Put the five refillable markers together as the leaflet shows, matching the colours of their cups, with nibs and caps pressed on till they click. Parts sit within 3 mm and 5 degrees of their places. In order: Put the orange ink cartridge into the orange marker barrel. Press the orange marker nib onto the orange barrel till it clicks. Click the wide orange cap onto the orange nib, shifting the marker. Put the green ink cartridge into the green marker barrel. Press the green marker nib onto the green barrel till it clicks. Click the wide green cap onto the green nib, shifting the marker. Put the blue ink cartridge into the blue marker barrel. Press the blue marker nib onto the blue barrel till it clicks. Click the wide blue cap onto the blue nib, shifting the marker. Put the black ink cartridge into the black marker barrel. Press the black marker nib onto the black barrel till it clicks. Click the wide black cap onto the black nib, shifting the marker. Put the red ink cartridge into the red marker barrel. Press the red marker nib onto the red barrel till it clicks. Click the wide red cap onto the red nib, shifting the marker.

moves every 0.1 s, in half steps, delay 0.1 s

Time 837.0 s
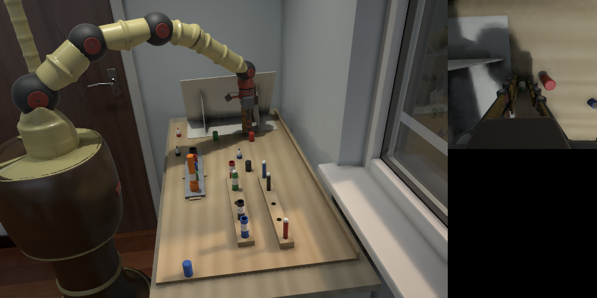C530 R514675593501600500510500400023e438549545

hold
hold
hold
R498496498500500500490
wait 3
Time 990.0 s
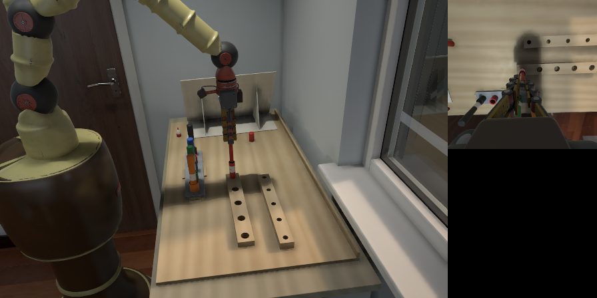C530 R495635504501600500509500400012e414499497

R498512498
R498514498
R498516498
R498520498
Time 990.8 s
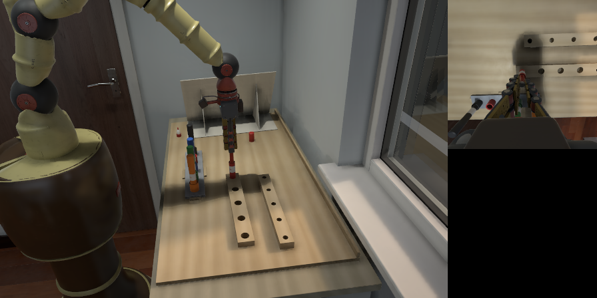C530 R495644504501600500509500400012e418503497

R496530498
R498526498
R498522498
R498520498
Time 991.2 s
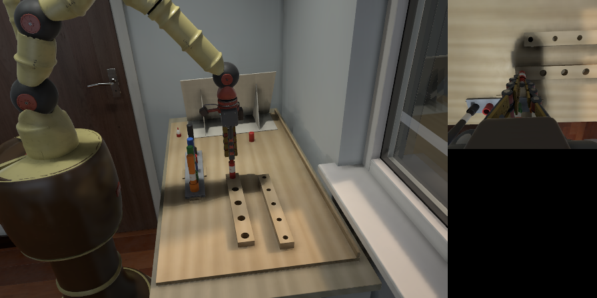C530 R495651504501600500509500400012e421507497

R498514498
R498508498
hold
hold
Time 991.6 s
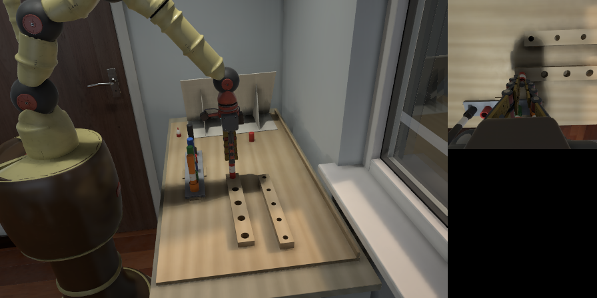C530 R495654504501600500509500400012e423509497

hold
hold
hold
R498496498500500500524
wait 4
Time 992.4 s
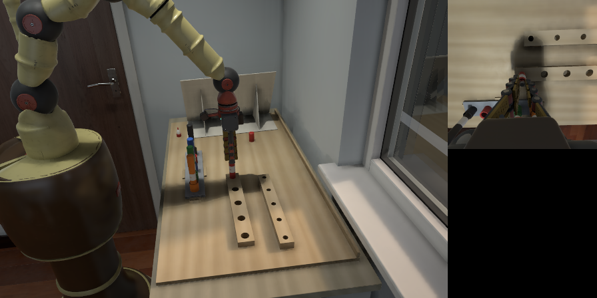C530 R495654504501600500509500400016e423509497

hold
hold
hold
hold
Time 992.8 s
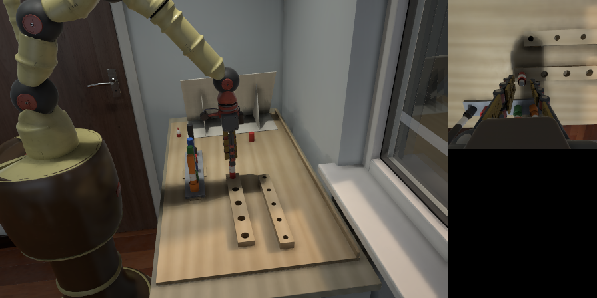C530 R495654504501600500509500400036e423509497

hold
R498492498
R496484500
R496474498
R496466498
R494456502500500498500
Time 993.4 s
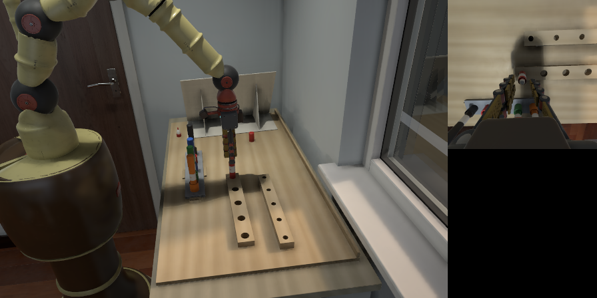C530 R495652504501600500509500400036e421507497

R488450510
R477450525
R467456539
R458462554500500498500
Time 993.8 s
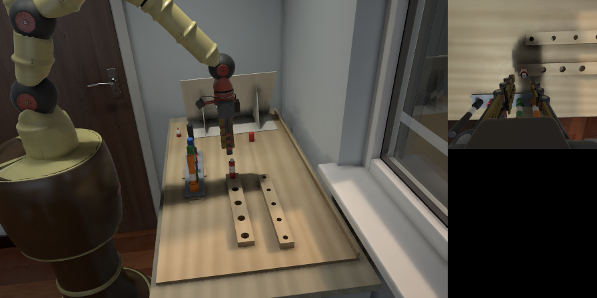C530 R492643506502600500509500400036e415501498

R450468562
R445470566
R445470566502500500500
R447472566
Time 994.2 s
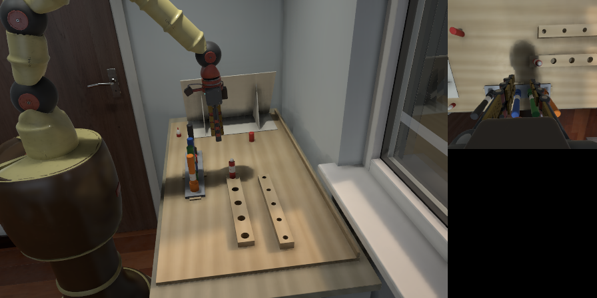C530 R483636519503600499509499400036e406495503

R445474566502500500500
R445478566
R445484566502500498500
R443492566
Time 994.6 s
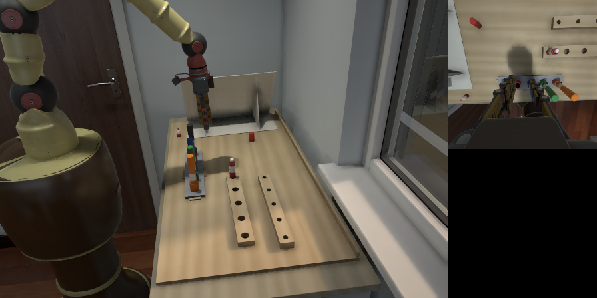C530 R472631533504600500509500400036e396491508

R441496568
R441500568502500500500
R443500568
R443502568502500500500
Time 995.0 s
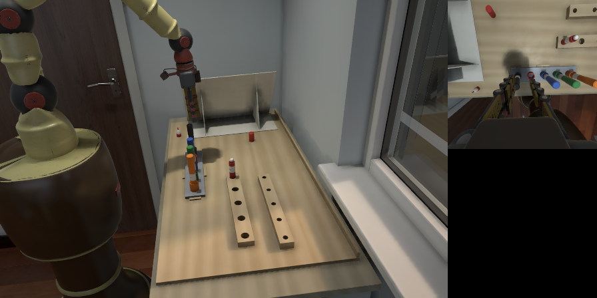C530 R460631548506600500509499400036e389489512

R443502570
R445510568502500498500
R447518568
R451532566
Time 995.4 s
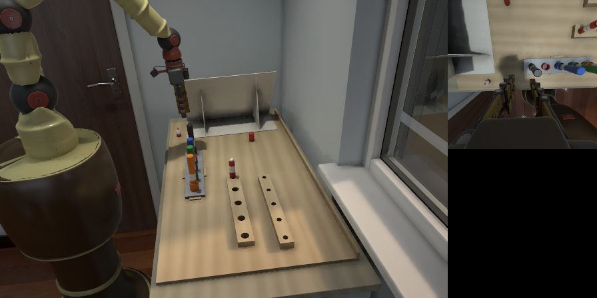C530 R447633564507600500509499400036e384489520

R458542564502500500500
R462548563
R464548561502500498500
R462550559
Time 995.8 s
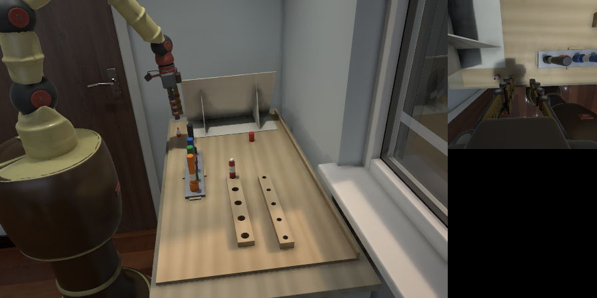C530 R440641577508600500509499400036e386493527

R462548559
R470546557502498498500
R480544551
R490540546
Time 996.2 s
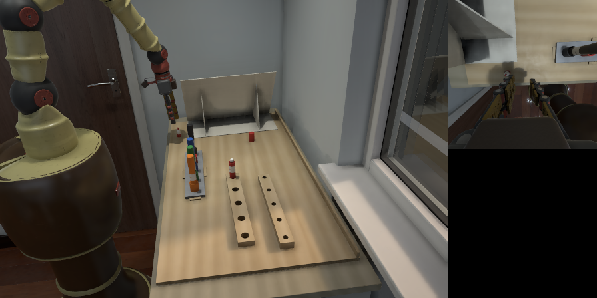C530 R432651590509600500509499400036e387500538

R499534540
R503526532
R503520526502500498500
R503512518
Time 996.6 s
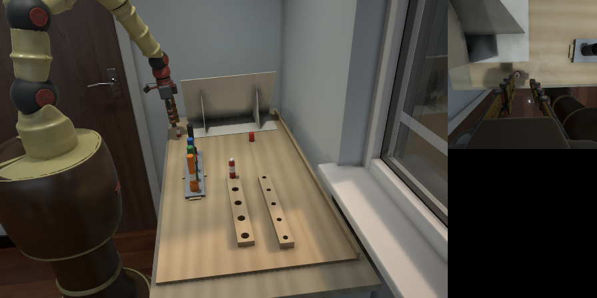C530 R432660598509600500510499400036e389507546

R502506510
R500502504
hold
hold
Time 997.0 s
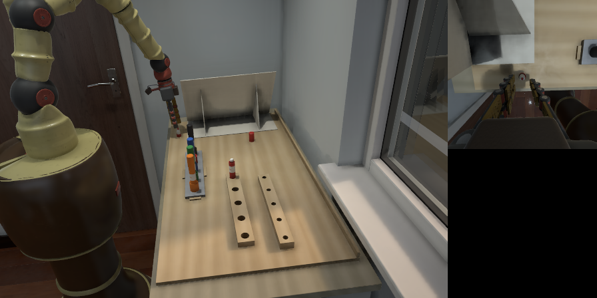C530 R432662602510600500510499400036e390509549

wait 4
R500498498
R500504498
R500510498
R500516498
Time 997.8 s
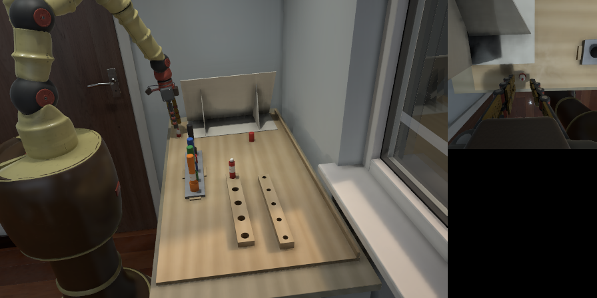C530 R433663602510600501510500400036e390509549

R500522498
R502526498
R502526498
R502524498
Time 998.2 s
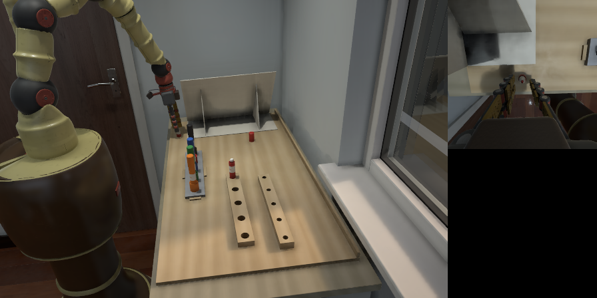C530 R433668602510600500510499400036e392513551

R500522496
R500518496
R500512498
R500508498
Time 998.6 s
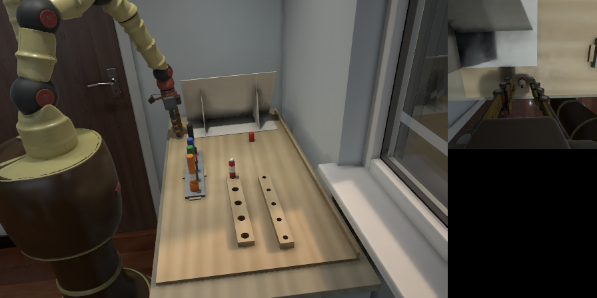C530 R434673602510600500510500400036e394516554

hold
hold
hold
hold
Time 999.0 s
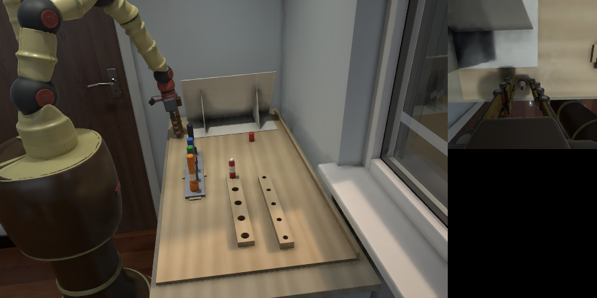C530 R434675602510600501510500400036e395517554

hold
hold
hold
R498498500502500500477
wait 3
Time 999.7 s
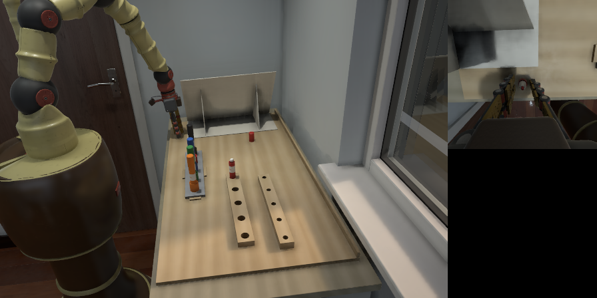C530 R434675602510600501510500400036e395517554

hold
hold
hold
hold
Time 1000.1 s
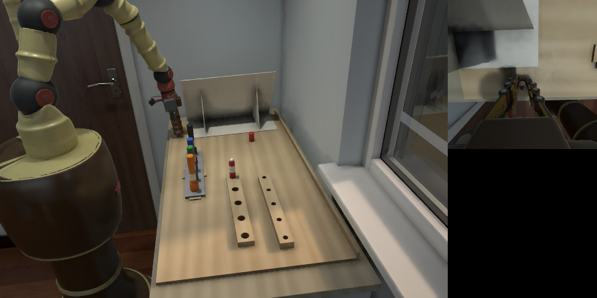C530 R434675602510600501510500400021e395517554

hold
hold
R498496498500500500490
hold
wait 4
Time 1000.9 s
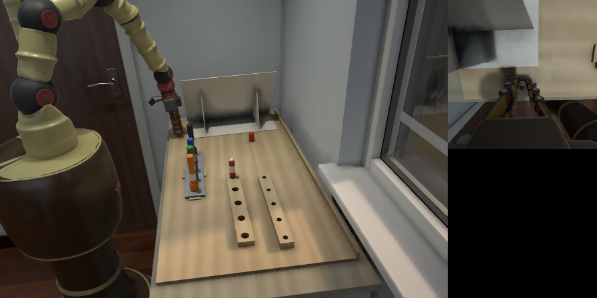C530 R434675602510600501510500400020e395517554

hold
R498490498
R496484498
R496472498
R494464496
R492452492
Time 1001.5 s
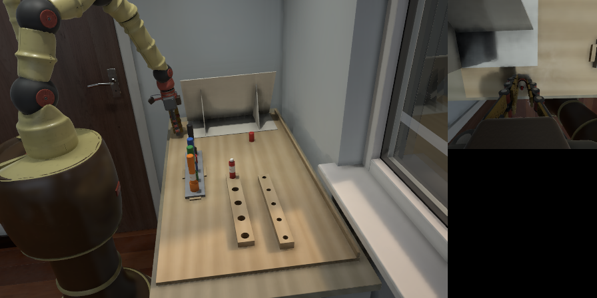C530 R434672602510600501510500400020e394516553

R489446482
R487442467
R486440453
R494436442
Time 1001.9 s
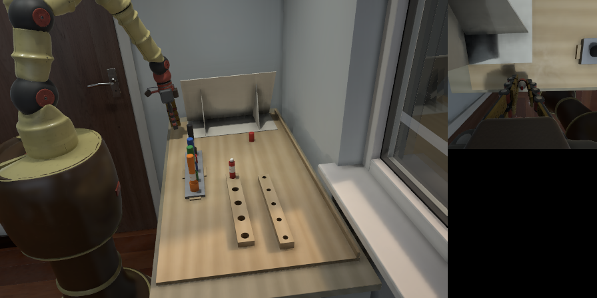C530 R432662598510599502510501400020e390508547

R506432436
R522432435
R534436435
R540438437
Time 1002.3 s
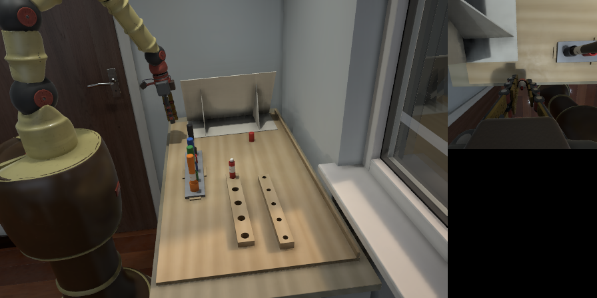C530 R433649586510599502510501400020e385497534

R540440437
R540440437
R542444436
R549456430
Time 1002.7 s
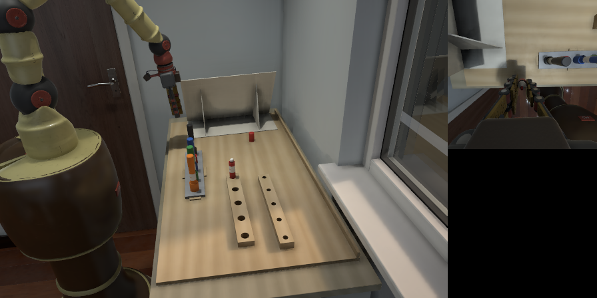C530 R442637573510600502510501400020e383491523

R555468426
R557484422
R557492422
R557496422
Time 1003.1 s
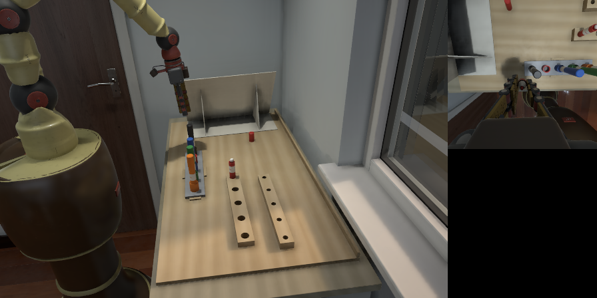C530 R452630559509600502510501400020e385488515

R557496422
R557496422
R557498422
R559500422
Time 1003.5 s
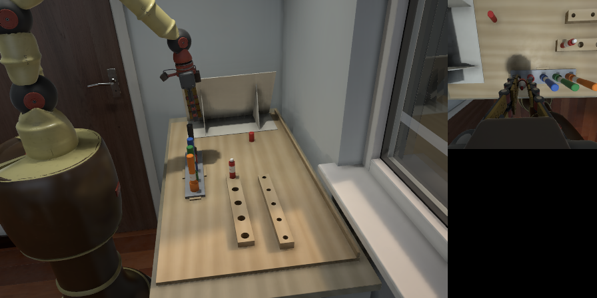C530 R464630543509600502510501400020e390489510

R557508422
R557514424
R555520426
R557522426
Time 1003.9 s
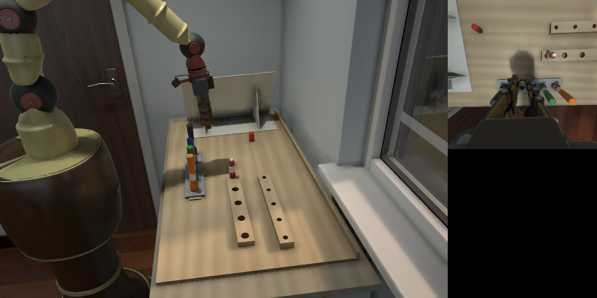C530 R476632527509600502510501400020e397491505

R555524424
R553524430
R544528438
R534534451
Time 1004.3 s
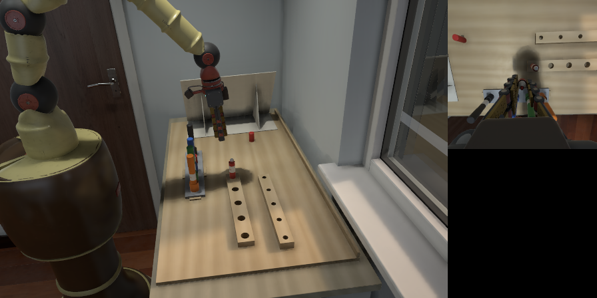C530 R488637513509600502510501400020e407496500

R523540463
R515538477
R509532486
R502524492
